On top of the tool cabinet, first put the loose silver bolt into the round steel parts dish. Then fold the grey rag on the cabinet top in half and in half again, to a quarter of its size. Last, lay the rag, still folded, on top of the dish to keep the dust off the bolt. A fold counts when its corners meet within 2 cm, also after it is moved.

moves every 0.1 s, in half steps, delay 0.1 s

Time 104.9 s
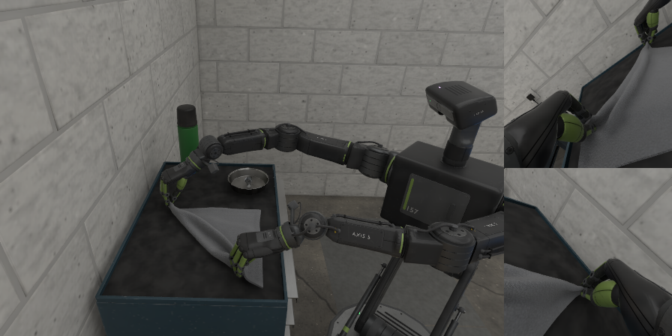C529 R434658474475596488413473459000t517546624i523556627m506543623r488546622l472549609e533623528 L493657404458591496590542509000t517460625i521446627m507451626r487454622l473451609e610624389

hold
hold
R506496498 L506496500
hold
hold
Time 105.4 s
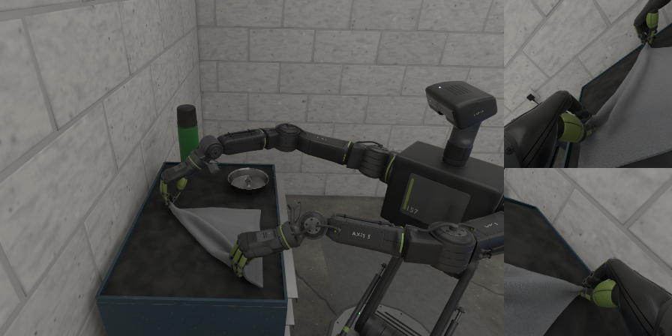C529 R434658474475596488413472459000t517546624i523556627m506543623r488546622l472549609e533623528 L493657404458591496590542509000t517460625i521446627m507451626r487454622l473451609e610624388

hold
Rt503533482i496477490r500501500 Lt503464481i498523489r500499500
Rt501521489i497487495m498501499r499506500l499505501 Lt501475488i499514494m498505495r500494500l499495501
Rt499497498i498500498m498513502r499517502l498512501 Lt499497497i500497499m498492499r500488500l499488501
Rt499482500i498510498m499522502r500517500l500518500 Lt498513499i499493498m498484499r500485500l499482501
Rt499477501i499512498m499523503 Lt498517500i499485499r500484500l500482500
Rt499478501i499512499r501507498 Lt498517501i500486499m499487500r500489500l501490499
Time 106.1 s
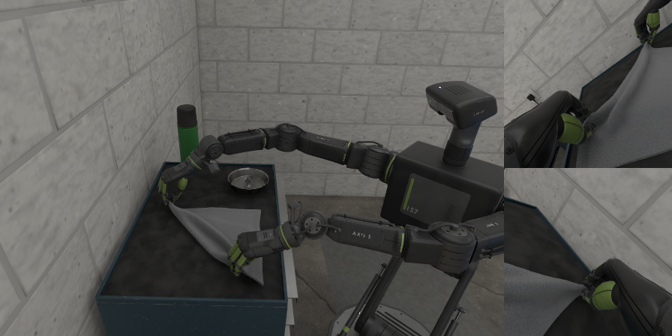C529 R434658474475596488413472459000t516542623i521560626m505552623r487561623l471560610e533623529 L493657404458591496590542509003t516461623i521443626m505443625r487443622l471440610e610624388

Rt499491500i500508499m499509501r500505499l501506500 Lt500507501i500492500m500494500
Rt500499500m500506500r500504500 Lt500501500i500499500l501499499
Rt500502500m500502500 Lr500499500
Rt500502500i500498501m500499500
Ri500496501m500498500
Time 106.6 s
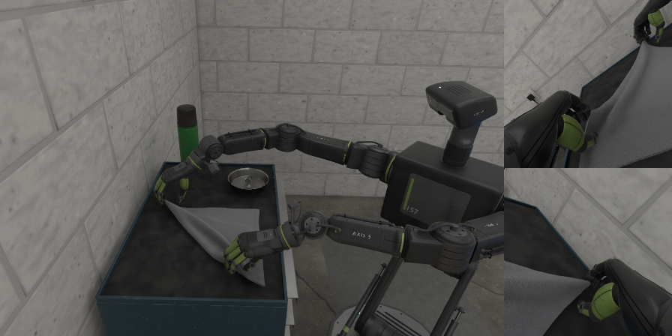C529 R434658474475596488413472459033t515524624i521572624m504571625r488569622l473571610e533623529 L493657404458591496590542509029t515475624i521431625m504431625r487432622l473429609e610624388

hold
hold
hold
R521462502500502500500t500499500i500501500m500501500r500501500 L508464491i500499500m500499500r500499500l500499500
R545434504501504498500 L512436484499502498500
